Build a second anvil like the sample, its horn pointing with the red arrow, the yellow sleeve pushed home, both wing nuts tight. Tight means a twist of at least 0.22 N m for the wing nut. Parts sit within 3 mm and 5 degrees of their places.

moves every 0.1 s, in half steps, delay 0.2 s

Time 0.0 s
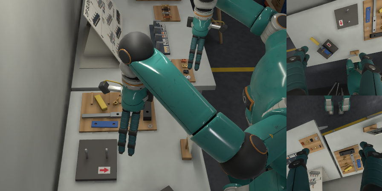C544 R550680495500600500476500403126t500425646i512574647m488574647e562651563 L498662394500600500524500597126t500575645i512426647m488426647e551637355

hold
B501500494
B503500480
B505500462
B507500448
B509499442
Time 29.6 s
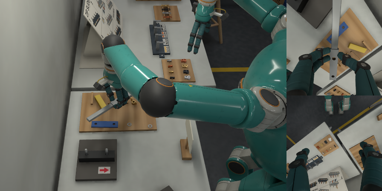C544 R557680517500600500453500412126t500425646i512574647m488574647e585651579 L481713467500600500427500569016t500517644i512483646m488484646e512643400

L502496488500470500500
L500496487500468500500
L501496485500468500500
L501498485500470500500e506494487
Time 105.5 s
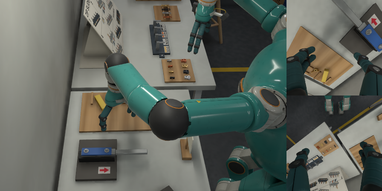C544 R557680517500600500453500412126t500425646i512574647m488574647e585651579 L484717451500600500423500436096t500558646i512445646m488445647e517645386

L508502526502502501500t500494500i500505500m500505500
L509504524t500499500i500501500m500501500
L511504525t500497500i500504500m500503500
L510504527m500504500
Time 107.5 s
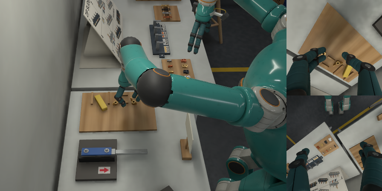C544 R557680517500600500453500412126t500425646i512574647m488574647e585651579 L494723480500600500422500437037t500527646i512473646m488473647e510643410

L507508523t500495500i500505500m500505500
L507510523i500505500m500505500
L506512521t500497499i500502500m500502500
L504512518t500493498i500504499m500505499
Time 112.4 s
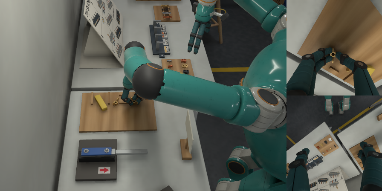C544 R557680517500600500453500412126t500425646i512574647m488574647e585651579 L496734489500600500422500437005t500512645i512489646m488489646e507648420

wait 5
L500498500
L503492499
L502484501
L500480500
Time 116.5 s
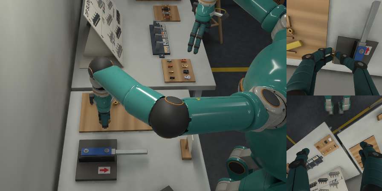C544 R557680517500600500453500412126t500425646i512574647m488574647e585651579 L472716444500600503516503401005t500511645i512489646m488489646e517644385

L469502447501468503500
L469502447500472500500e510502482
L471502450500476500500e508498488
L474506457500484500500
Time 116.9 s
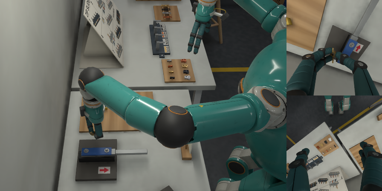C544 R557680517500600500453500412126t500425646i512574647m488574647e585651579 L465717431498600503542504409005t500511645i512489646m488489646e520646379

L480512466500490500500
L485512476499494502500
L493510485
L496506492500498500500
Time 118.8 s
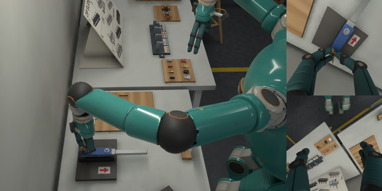C544 R557680517500600500453500412126t500425646i512574647m488574647e585651579 L460720422498600503551504414005t500511645i512489646m488489646e521647378

hold
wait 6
L500502500
hold
L500502500
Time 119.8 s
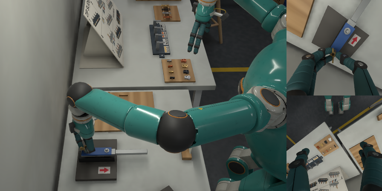C544 R557680517500600500453500412126t500425646i512574647m488574647e585651579 L460720422498600503551504414005t500511645i512489646m488489646e520647378

L500502500
L500504500
hold
L500502500
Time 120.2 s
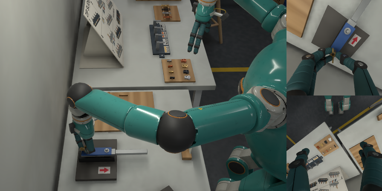C544 R557680517500600500453500412126t500425646i512574647m488574647e585651579 L460721422498600503551504414005t500512645i512489646m488489646e520647378

L500504500
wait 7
L498504499500516500500
L498504499500534500500
L498504499500540500500
L498504499500538500500
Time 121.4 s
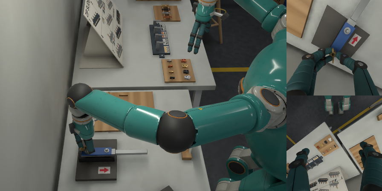C544 R557680517500600500453500412126t500425646i512574647m488574647e585651579 L459721422498600504547504412005t500512645i512489646m488490646e520648378

L498504499498538499500
L498504499498540499500
L498504499500540500500
L498502499500538500500
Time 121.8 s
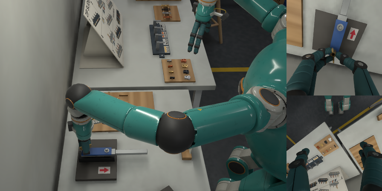C544 R557680517500600500453500412126t500425646i512574647m488574647e585651579 L459721422499600504520504402005t500512645i512488646m488491646e520648378

L498502499500540500500
L498502499500540500500i500509496m500506498
L498502499500538500500
L498504499500538500500e497494508
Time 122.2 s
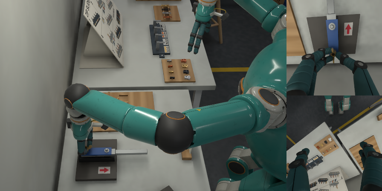C544 R557680517500600500453500412126t500425646i512574647m488574647e585651579 L459721422500600504486504401005t500511645i512488646m488491646e519649378

L498504499500540500500
L498502499498540499500
L498504499498538499500
L500504500500538500500
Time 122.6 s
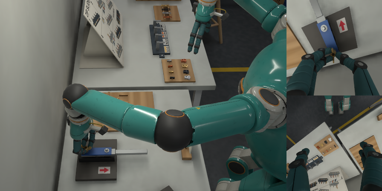C544 R557680517500600500453500412126t500425646i512574647m488574647e585651579 L459721422501600504461504408005t500511645i512488646m488491646e519649379

L500502500500538500500
L498502499500538500500
L498502499500538500500
L498502499500538500500
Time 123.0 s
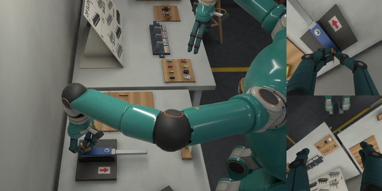C544 R557680517500600500453500412126t500425646i512574647m488574647e585651579 L458721423503600503434504425005t500511645i512488646m488491646e518649380

L498502499500538500500
L498502499500538500500
L498502499500538500500
L498502499500538500500
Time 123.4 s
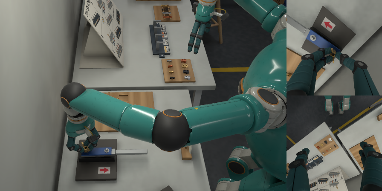C544 R557680517500600500453500412126t500425646i512574647m488574647e585651579 L458721423503600502415504448005t500511645i512488646m488490646e518650381

L498502499500538500500
L498502499499538502500
L497502501499538502500
L498502499500536500500
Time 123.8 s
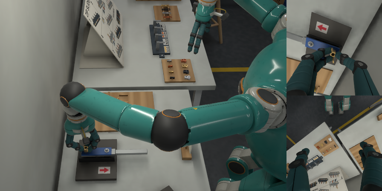C544 R557680517500600500453500412126t500425646i512574647m488574647e585651579 L458721423504600502403504475005t500511645i512488646m488490646e517651381

L498502499500522500500e498494506
hold
hold
L498502499500500500500
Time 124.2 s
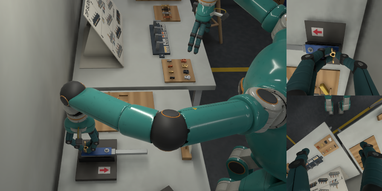C544 R557680517500600500453500412126t500425646i512574647m488574647e585651579 L458721423504600501400504495005t500511645i512488646m488490646e517650382

hold
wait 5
L498502499500516500500
L498502499500532500500
L500502500499536502500
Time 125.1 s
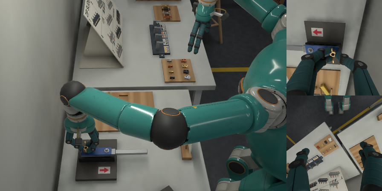C544 R557680517500600500453500412126t500425646i512574647m488574647e585651579 L458721423504600500400504501005t500511645i512488646m488490646e517650382

L500502500499536502500
L500502500500538500500
L500502500500538500500
L498502499500536500500
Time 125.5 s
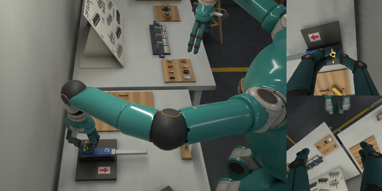C544 R557680517500600500453500412126t500425646i512574647m488574647e585651579 L458721423504600499404504529005t500511645i512488646m488490646e517650382

L499502497500536500500
L499502497500538500500
L499502497500538500500
L498500499500538500500
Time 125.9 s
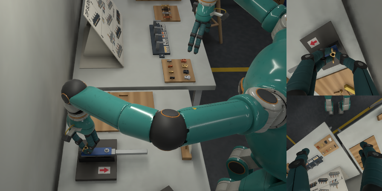C544 R557680517500600500453500412126t500425646i512574647m488574647e585651579 L458721424503600498414504552005t500511645i512488646m488490646e517651382

L498500499500536500500
L499502497500536500500
L501502498499538502500e503494499
L499502497499538502500
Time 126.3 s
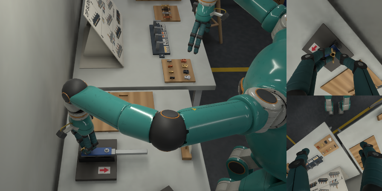C544 R557680517500600500453500412126t500425646i512574647m488574647e585651579 L459721424503600497435504576005t500511645i512488646m488490646e517652382

L498502499500538500500
L498502499500536500500
L499502497500536500500
L501502498500538500500
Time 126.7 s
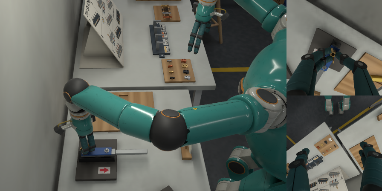C544 R557680517500600500453500412126t500425646i512574647m488574647e585651579 L459721424502600496460504592005t500511645i512488646m488490646e517651382

L501502498500538500500
L498502499500538500500
L498502499500538500500
L498502499500536500500
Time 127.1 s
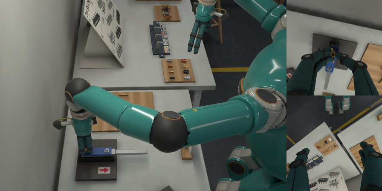C544 R557680517500600500453500412126t500425646i512574647m488574647e585651579 L459721424501600496484504599005t500511645i512488646m488491646e517651381

L498502499500536500500
L498502499500538500500
L498502499500538500500
L498502499502538501500e503496497
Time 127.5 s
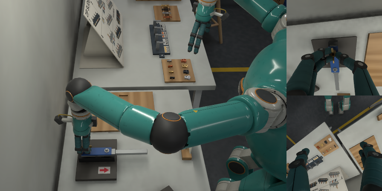C544 R557680517500600500453500412126t500425646i512574647m488574647e585651579 L459721424500600496517504599005t500511645i512488646m488491646e517652380

L499500497502538501500
L498500499500536500500
L498502499500536500500
L498500499499538502500
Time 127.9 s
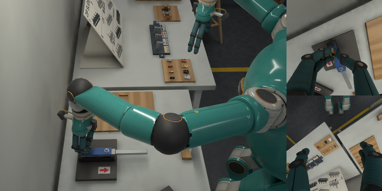C544 R557680517500600500453500412126t500425646i512574647m488574647e585651579 L460721424499600496544504590005t500511645i512488646m488491646e518652380

L498500499499538502500
L498500499500538500500
L498500499502538501500
L498500499502536501500
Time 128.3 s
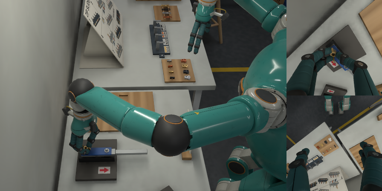C544 R557680517500600500453500412126t500425646i512574647m488574647e585651579 L460721424498600496565504576005t500511645i512488646m488491646e518652379

L500500500500536500500
L500500500500538500500
L500502500500538500500t500492497i500509497m500504498
L500500500500538500500t500494498i500507498m500503499e503496499
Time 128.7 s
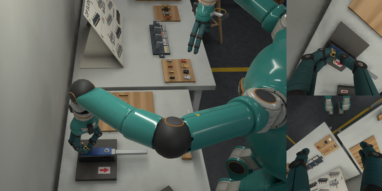C544 R557680517500600500453500412126t500425646i512574647m488574647e585651579 L460721423497600497584504554005t500511645i512488646m488491646e519653378

L500500500500538500500t500493498i500508498
L500502500500536500500t500494498
L498502499500536500500
L498502499500538500500t500492497i500508497m500505498
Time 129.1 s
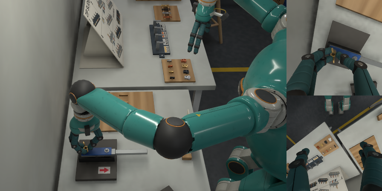C544 R557680517500600500453500412126t500425646i512574647m488574647e585651579 L460721423496600498596504528005t500512645i512488647m488491646e519652377

L500500500500538500500t500491496i500509496
L500500500500538500500t500490495m500506497
L500502500501538498500t500492497i500508497m500504498
L498502499501536498500t500493498i500507498m500503499
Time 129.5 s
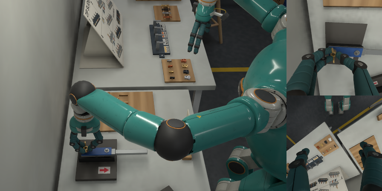C544 R557680517500600500453500412126t500425646i512574647m488574647e585651579 L460721423496600500600504499005t500512645i512488646m488491646e520653376

L498500499500536500500
L500502500500538500500t500492497i500508497
L500502500500536500500t500491496i500509496m500505498e502494501
L498502499500522500500t500492496m500504498
